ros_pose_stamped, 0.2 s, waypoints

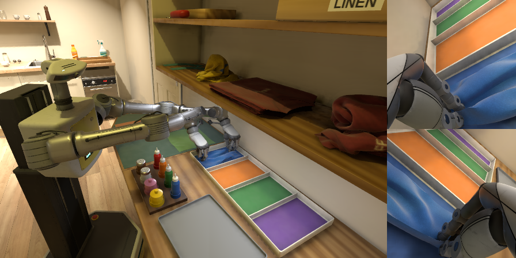R 648 136 25, 4 -6 -100, 58 -81 7, 0, tips 17 39 136, 27 54 136, 9 55 136, -11 47 60. L 814 231 25, 5 -5 -100, -64 76 -7, 0, tips 17 -39 135, 26 -52 135, 5 -52 135, -11 -47 60. Base. Camera 605 -822 699, -1 89 -46, 100 2 2
right_pose: {position: {x: 0.6481, y: 0.1358, z: 0.0250}, orientation: {x: 0.951, y: 0.308, z: 0.010, w: 0.033}}
right_gripper: {position: 0.0000}
right_thumb: {thumb_x: 0.0166, thumb_y: 0.0393, thumb_z: 0.1355}
right_index: {index_x: 0.0273, index_y: 0.0537, index_z: 0.1356}
right_middle: {middle_x: 0.0087, middle_y: 0.0554, middle_z: 0.1360}
right_ring: {ring_x: -0.0108, ring_y: 0.0468, ring_z: 0.0603}
left_pose: {position: {x: 0.8142, y: 0.2310, z: 0.0249}, orientation: {x: -0.342, y: 0.939, z: -0.033, w: 0.014}}
left_gripper: {position: 0.0000}
left_thumb: {thumb_x: 0.0166, thumb_y: -0.0391, thumb_z: 0.1349}
left_index: {index_x: 0.0260, index_y: -0.0524, index_z: 0.1351}
left_middle: {middle_x: 0.0053, middle_y: -0.0519, middle_z: 0.1345}
left_ring: {ring_x: -0.0107, ring_y: -0.0469, ring_z: 0.0602}
base: {forward: 0.0000, left: 0.0000, turn_left: 0.000}

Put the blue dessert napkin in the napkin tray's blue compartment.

right_pose: {position: {x: 0.6445, y: 0.1405, z: 0.0225}, orientation: {x: 0.951, y: 0.308, z: 0.011, w: 0.034}}
right_gripper: {position: 0.0179}
right_thumb: {thumb_x: 0.0146, thumb_y: 0.0287, thumb_z: 0.1344}
right_index: {index_x: 0.0262, index_y: 0.0723, index_z: 0.1368}
right_middle: {middle_x: 0.0072, middle_y: 0.0725, middle_z: 0.1360}
right_ring: {ring_x: -0.0107, ring_y: 0.0446, ring_z: 0.0677}
left_pose: {position: {x: 0.8104, y: 0.2355, z: 0.0223}, orientation: {x: -0.343, y: 0.939, z: -0.039, w: 0.016}}
left_gripper: {position: 0.0185}
left_thumb: {thumb_x: 0.0146, thumb_y: -0.0282, thumb_z: 0.1339}
left_index: {index_x: 0.0269, index_y: -0.0718, index_z: 0.1363}
left_middle: {middle_x: 0.0065, middle_y: -0.0723, middle_z: 0.1356}
left_ring: {ring_x: -0.0107, ring_y: -0.0457, ring_z: 0.0676}
base: {forward: 0.0006, left: -0.0004, turn_left: 0.000}
